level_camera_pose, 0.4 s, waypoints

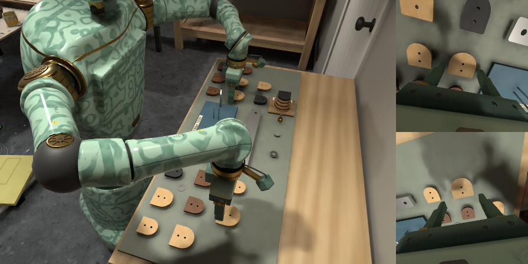R 59 609 385, 0 100 0, -31 0 -95, 76. L 129 656 873, 0 100 0, -31 0 -95, 75. Base. Camera 686, 0 70 71, 100 0 0
R515652346500600500469500405076 L532664468500600500469500405075 B500500500

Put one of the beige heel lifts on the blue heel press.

L532664468500600500469500405050
